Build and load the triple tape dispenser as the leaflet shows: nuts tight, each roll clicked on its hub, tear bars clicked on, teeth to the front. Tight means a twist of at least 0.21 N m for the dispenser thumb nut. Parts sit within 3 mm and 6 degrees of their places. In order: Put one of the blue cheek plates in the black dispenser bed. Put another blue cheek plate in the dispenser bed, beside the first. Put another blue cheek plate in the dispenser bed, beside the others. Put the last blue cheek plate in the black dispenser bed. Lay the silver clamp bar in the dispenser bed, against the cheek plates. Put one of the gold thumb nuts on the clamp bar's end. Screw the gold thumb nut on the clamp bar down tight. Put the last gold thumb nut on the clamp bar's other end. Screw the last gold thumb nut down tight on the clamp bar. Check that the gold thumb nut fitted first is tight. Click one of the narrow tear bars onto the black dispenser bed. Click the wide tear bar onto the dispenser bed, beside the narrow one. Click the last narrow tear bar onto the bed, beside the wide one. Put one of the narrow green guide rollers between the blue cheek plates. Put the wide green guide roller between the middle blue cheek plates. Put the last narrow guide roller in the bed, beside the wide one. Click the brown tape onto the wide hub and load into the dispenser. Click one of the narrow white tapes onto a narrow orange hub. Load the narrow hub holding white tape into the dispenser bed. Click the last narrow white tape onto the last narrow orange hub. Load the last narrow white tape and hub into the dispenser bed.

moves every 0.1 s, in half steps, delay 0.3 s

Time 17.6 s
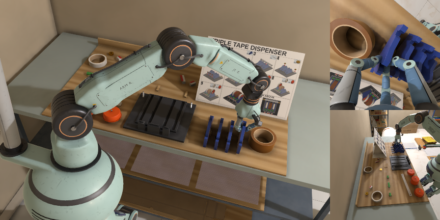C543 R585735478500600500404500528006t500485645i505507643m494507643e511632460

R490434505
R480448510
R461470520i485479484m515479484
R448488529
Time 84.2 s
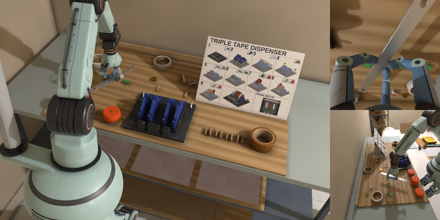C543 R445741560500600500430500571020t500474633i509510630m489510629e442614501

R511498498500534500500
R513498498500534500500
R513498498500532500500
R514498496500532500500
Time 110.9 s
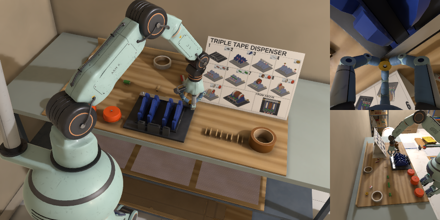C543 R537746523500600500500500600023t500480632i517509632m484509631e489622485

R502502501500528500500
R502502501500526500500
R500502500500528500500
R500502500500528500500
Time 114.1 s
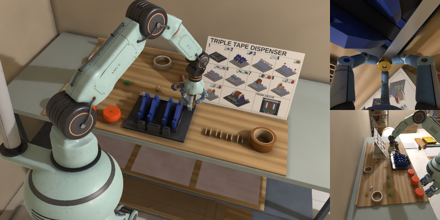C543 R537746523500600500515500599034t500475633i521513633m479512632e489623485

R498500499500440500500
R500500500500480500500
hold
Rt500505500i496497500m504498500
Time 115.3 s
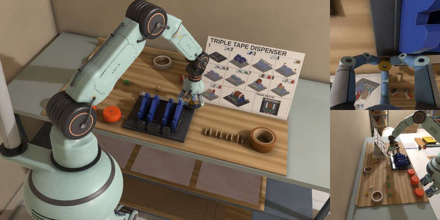C543 R537746523500600500437500578025t500478633i518510633m484509633e489622485

R501500498500610500500t500509495i489494493m509493492
R501500498500604500500t500506496i493495495m507494494
R501498498500564500500t500502499i498498499m502498499
R500498500t500498501i502501501m499501501
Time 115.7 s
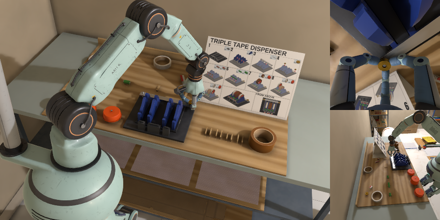C543 R537746524500600500505500600022t500479633i516510632m486510633e489623485

Rt500496500i504502500m497502500
Rt500495500i504502500m496502500
hold
Rt500499500i502501500m495502500
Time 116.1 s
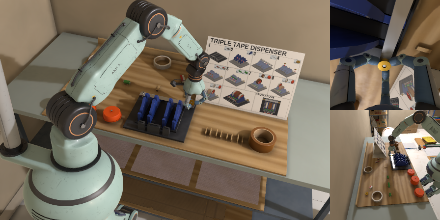C543 R538746524500600500553500585023t500479633i516510632m486510633e489623485

Rt500501500i502501500m496501500
R500500500500492500500
R500500500500454500500
R500502500500414500500
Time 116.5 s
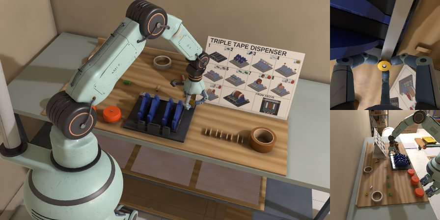C543 R538746524500600500552500585032t500474633i520512632m482512633e489623485

R497502501500394500500
R497500501500390500500m500499500
R498500499500390500500
R500500500500398500500
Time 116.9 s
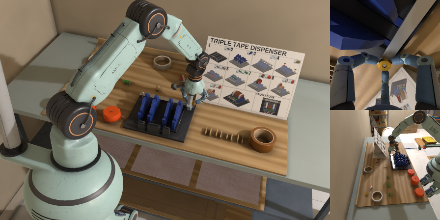C543 R538747524500600500521500598034t500475633i521513632m479513633e489623485

R500500500500434500500
hold
hold
Rt500505500i496497500m504498500
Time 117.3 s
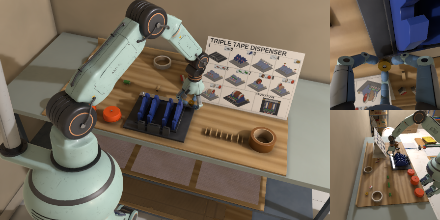C543 R537747523500600500443500582034t500475633i521513632m479512633e489623485

hold
Rt500505500m504498500
Rt500499500i496498500m504498500
R500500500500508500500i500501500m504498500
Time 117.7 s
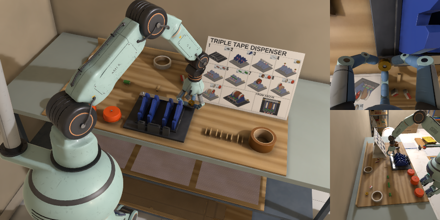C543 R537747523500600500435500576032t500476633i521512632m479512633e489623485

R502500501500546500500m504497500
R502500501500588500500t500502499i497499499m502499499
R502500501500606500500t500505497i493496496m505497496
R503500499500608500500t500508496i489493494m508495493
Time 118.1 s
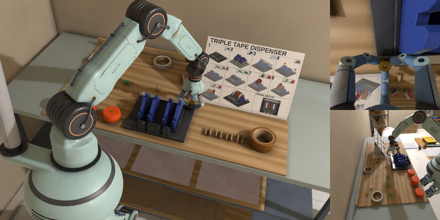C543 R537747523500600500437500578025t500478633i518510633m484509633e489622485

R501500498500610500500t500508495i489493493m509493492
R501500498500602500500t500506497i492495495m506495495
R501498498500564500500t500501499i498499499m502498499
R500498500t500498501i502501501m499501501
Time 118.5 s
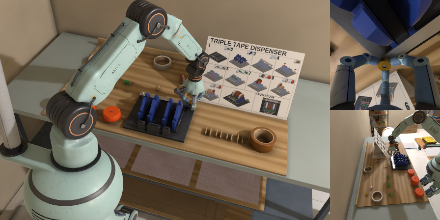C543 R537747524500600500506500600022t500479632i516510632m486510632e489623485

Rt500496500i504502500m497502500
R500500500500500500500t500496500i504502500m496502500
hold
Rt500499500i502501500m496502500
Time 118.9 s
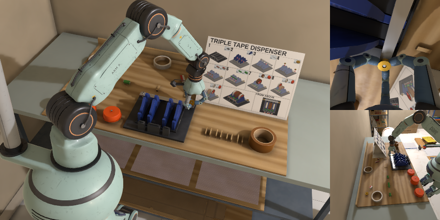C543 R538747524500600500552500585023t500478632i516510632m486510632e489623485

Rt500501500m496501500
R500500500500492500500i501500500
R498500499500454500500
R498500499500412500500
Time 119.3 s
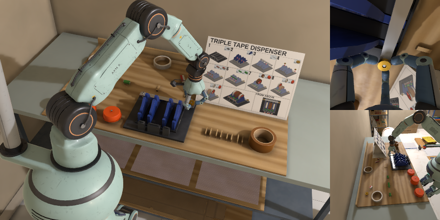C543 R538747524500600500552500585031t500475632i520512632m482512632e489623485

R499500502500394500500
R499500502500392500500
R497500501500390500500
R498500499500398500500
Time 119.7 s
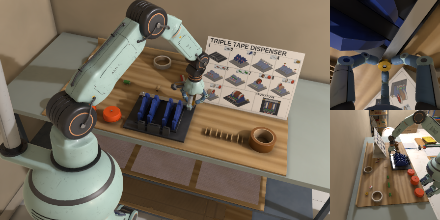C543 R537747523500600500520500598033t500476632i521512632m479513632e489623485

R498500499500434500500
R500500500500478500500
hold
Rt500505500i496498500m504497500
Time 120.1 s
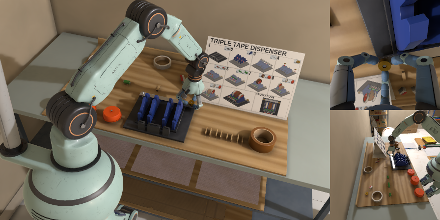C543 R537747523500600500443500582033t500476632i521512632m479513632e489623485

hold
Rt500505500i496498500
Rt500498500i498499500m504498500
R500500500500508500500t500498500i501500500m504498500
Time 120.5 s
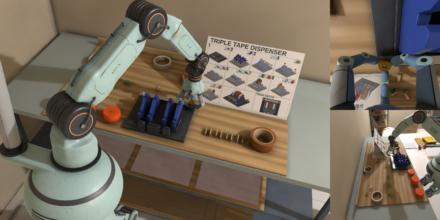C543 R537747523500600500435500576031t500477632i520512632m479512632e489623485

R500500500500546500500
R500500500500588500500t500502499i498498499m501499499
R502500501500608500500t500505498i493496497m504497497
R503500499500610500500t500508496i489494494m508494494
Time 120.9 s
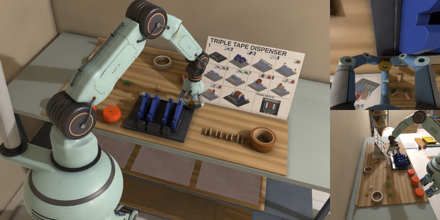C543 R537747523500600500437500578026t500477633i518510633m484509633e489622485

R501500498500608500500t500508496i489494493m510493493
R501500498500604500500t500505497i493496495m507495495
R501500498500564500500t500501499i498499499m502498499
Rt500498500i502501500m498501500
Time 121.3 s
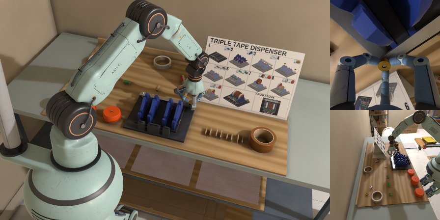C543 R537747524500600500505500600022t500479632i516509632m486510632e489623485

R500500500500504500500t500496500i504502500m496502500
Rt500496500m496502500
hold
Rt500500501i502501500m496501500
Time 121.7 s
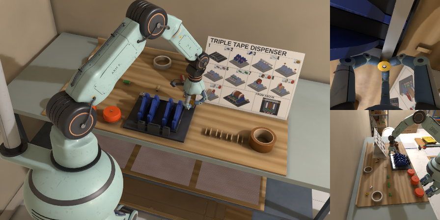C543 R538747524500600499552500585023t500478632i516510632m486510632e489623485

Ri502501501
R500500500502492501500m497500500
R500500500502452501500
R500498500500412500500
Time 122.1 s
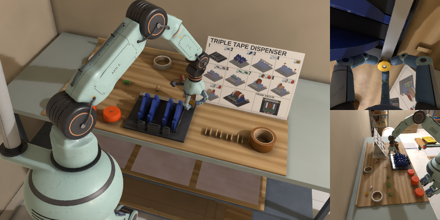C543 R538747524500600499553500585031t500475632i520511632m482512632e489623485

R498498499500394500500
R497500501500390500500
R497500501501390498500
R499500502501398498500
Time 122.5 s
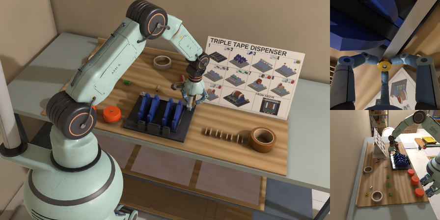C543 R537747523500600500521500598033t500476633i521512633m479512632e489623485

R500500500500436500500
R500500500498478499500
R500500500
R500500500500500500500t500506500i495498500m504498501
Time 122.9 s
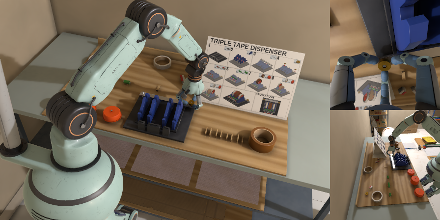C543 R537747523500600501443500582033t500476633i521512633m479512632e489622485

hold
Ri495497500
Rt500499499i500499500m505497500
R499500502500508500500m505497499
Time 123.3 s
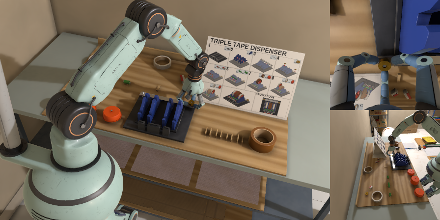C543 R537747523500600500435500576032t500477633i520512633m479512632e489622485

R499500502500546500500i500500499m505497499
R502500501500588500500t500502498i497498498m502499498
R503500499500608500500t500506497i492496495m505497496
R501500498500610500500t500509496i489494494m508494494
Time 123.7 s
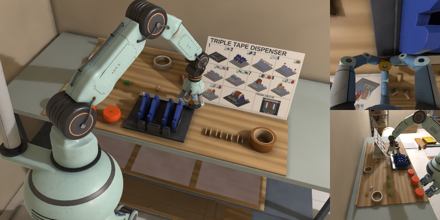C543 R537747523500600500437500577025t500478633i518510633m484509633e489622485

R501500498500610500500t500509496i489494493m509493493
R501500498500602500500t500506497i493496496m506494495
R501500498500564500500t500501499i498498499m502498499
Rt500498500i502500500m499501500
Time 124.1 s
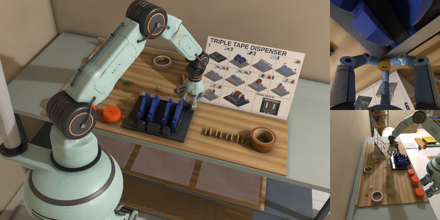C543 R537747524500600500506500600022t500479632i516509632m486509632e489623485

Rt500496500i504501500m497502500
R500500500502500501500t500496500i504502500m496502500
Rm497501500
R500500500500500500500t500499500m496502500
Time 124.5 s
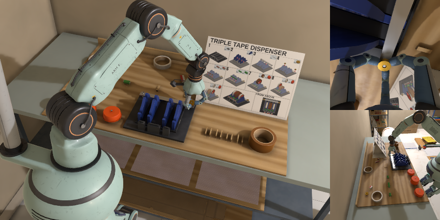C543 R538747524500600499552500585023t500479632i516510632m486510632e489623485

Rt500501500m496501500
R500500500500492500500i501501500
R500500500500454500500
R500500500500412500500
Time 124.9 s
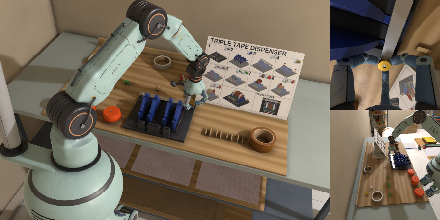C543 R538747524500600500552500585031t500475632i520511632m482512632e489623485

R497500501500392500500
R497500501500390500500
R498500499500390500500
R500500500500398500500
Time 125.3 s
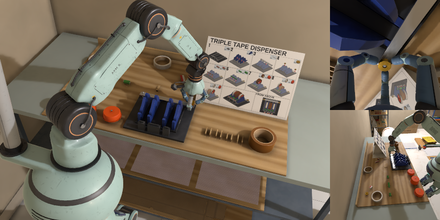C543 R538747523500600500520500598033t500476632i521512632m479512632e489623485

R500500500501438498500
R500500500500480500500
R500500500500496500500
R500500500t500505500i496498500m504498500
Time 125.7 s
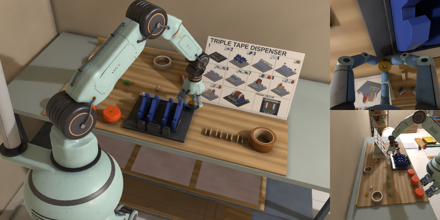C543 R537747523500600500442500582033t500476632i521512632m479512632e489623485

hold
Rm504498500
Rt500498500i496498500m504497500
R499500502500508500500t500498500i501500500m504497500
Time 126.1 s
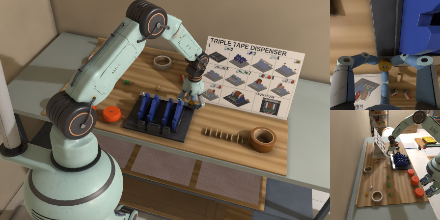C543 R537747523500600500435500576032t500477632i521512632m479512632e489623485

R500500500500548500500i501500500m504497500
R502500501500588500500t500503499i497499499m502499499
R503500499500606500500t500506498i492496496m505497496
R501502498500610500500t500509496i488493493m509494493
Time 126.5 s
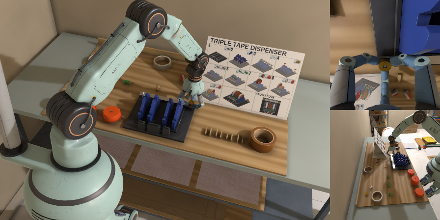C543 R537747523500600500437500577025t500478633i518510633m484509633e489622485

R501500498500610500500m509493493
R501500498500604500500
R501500498500564500500
hold
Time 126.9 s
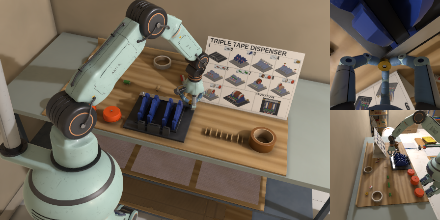C543 R537747524501600500505500600022t500480632i516510632m486510632e489623485

Rt500505497i493495496m506494495
Rt500504497i495496496m504495496
hold
Ri494496496m505495496
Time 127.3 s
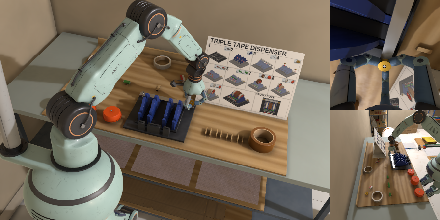C543 R538747524500600500552500585021t500480632i516510632m486509632e489623485

Rt500504498i495497497m504496497
Rt500501499i498499499m502499499
Rt500499500i501500500m499500500
Rt500497500i503501500m497501500
Rt500496500i503502500m496502500
hold
Rt500499500i502501500
Rm497501500
R500500500500494500500t500500501
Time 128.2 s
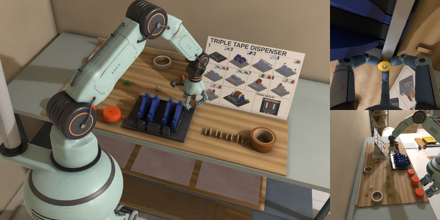C543 R538747523500600500552500585027t500477632i518511632m484511632e489623485

R500500500500454500500i501500501
R499500502500412500500
R499500502500394500500m499500501
R498500499500392500500
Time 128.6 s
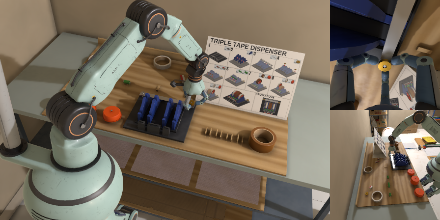C543 R538747523500600500550500586031t500476632i520512632m480512632e489623485

R498500499500388500500
R498500499500396500500
R498500499500436500500
hold
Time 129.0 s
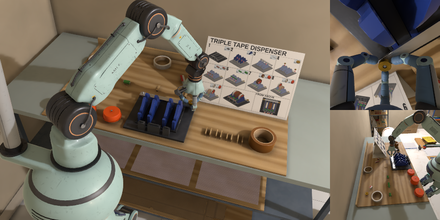C543 R537747523500600500480500598033t500475633i521512633m479512633e489623485

hold
Rt500506500i496497500m505497500
R500500500500500500500
Ri495497500
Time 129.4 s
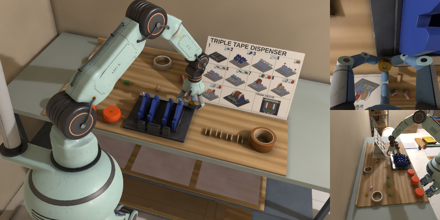C543 R537747523500600500435500576033t500475633i521512633m479512633e489622485

Rt500499500i495498500m505497500
R499500502500508500500t500500499i499500499m502499499
R501500503500546500500t500503497i495497496m505497496
R502502501500588500500t500507496i492496494m509495494
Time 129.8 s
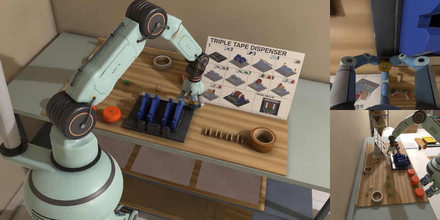C543 R537747523500600500435500576025t500479633i518510633m483510633e489622485

R502500501500606500500t500509495i489495492m510494492
R502498501500612500500t500508496i489495493m509494493
R502498501500610500500m509494494
R502498501500602500500t500505497i492496496m507495496
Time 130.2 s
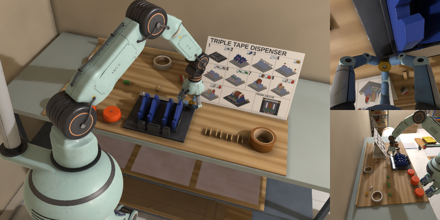C543 R537747523500600500464500593023t500479632i517509632m484509632e489623485

R502498501500564500500t500502499i497499499m502498499
R502498501500524500500t500499500i501501500m499501500
Rt500497500i503502500m497502500
Rt500497500
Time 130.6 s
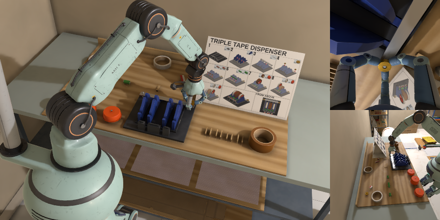C543 R537747523500600500543500590022t500480632i517508632m485509632e489623485

hold
Ri501501500m498501500
Ri501501500m497502500
Ri501502500
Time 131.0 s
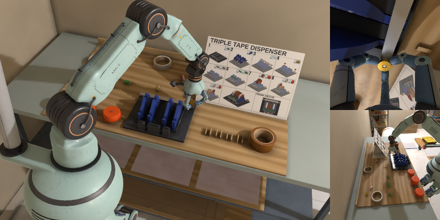C543 R538747524500600500553500585028t500476633i519510632m483510632e489623485

Rm498501500
R500500500500492500500
R500500500500454500500
R499500502500412500500
R499500502500394500500
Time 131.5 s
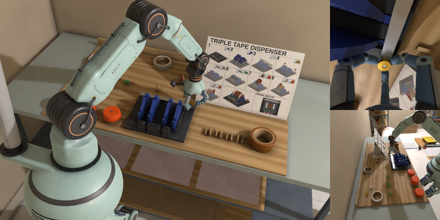C543 R538747524500600500553500585032t500475633i521512632m479512632e489623485

R498500499500390500500
R498500499500390500500
R498500499500396500500
R498500499500436500500
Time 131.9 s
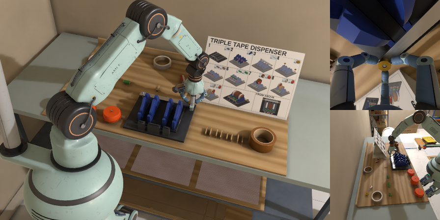C543 R537747524500600500500500600033t500475633i521512632m479512632e489623485

R500500500
hold
Rt500506500i496498500m504497500
hold
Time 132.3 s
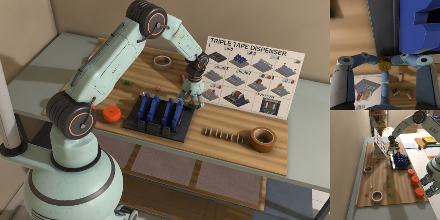C543 R537747523500600500436500577033t500475633i521512632m479512632e489622485

Ri496498500
Rt500499500i498499500m504498500
R500500500500508500500i501500500m504498500
R500500500500546500500i500499500m501500500
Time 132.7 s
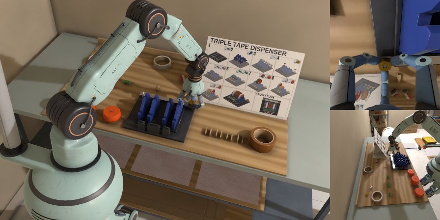C543 R537747523500600500435500576027t500479633i519511632m481511632e489623485

R500500500500588500500t500503498i495497497m504498497
R503500499500606500500t500506497i491495495m507495495
R503502499500610500500t500509495i489494493m510493492
R502500501500612500500
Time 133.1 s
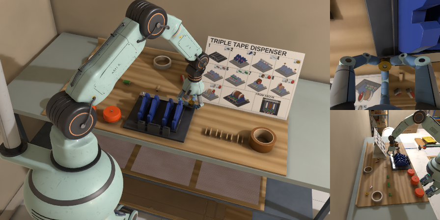C543 R537747523500600500447500585025t500478633i519511633m484510633e489622485

R502500501500602500500t500506497i492496495m507496495
R500500500500564500500t500502499i497499499m502499499
R500498500500522500500t500499500i501501500m499501500
Rt500496500i503502500m497502500
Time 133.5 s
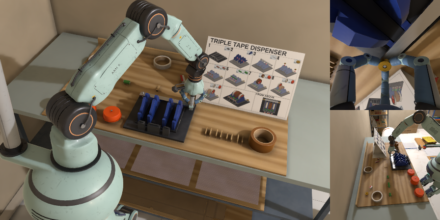C543 R538747523500600500526500597022t500480632i517509632m485509631e489623485

Rt500496500i503502500m497502500
hold
Rt500499500i502501500m497502500
Rm497501500
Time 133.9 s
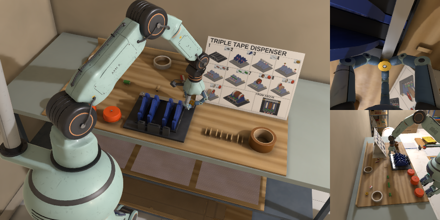C543 R538747523500600500552500585026t500478632i518510632m484510632e489623485

R500502500500492500500i501501500
R500500500500454500500m498500501
R499500502500414500500
R497500501500394500500
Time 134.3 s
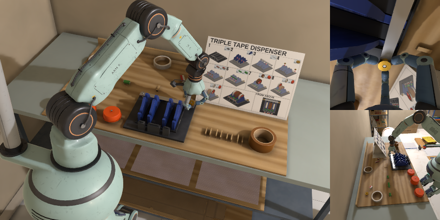C543 R538747523500600500551500586032t500475632i521512632m480512632e489623485

R497502501500388500500
R498502499500390500500
R498500499500398500500
R498500499500436500500i500500501
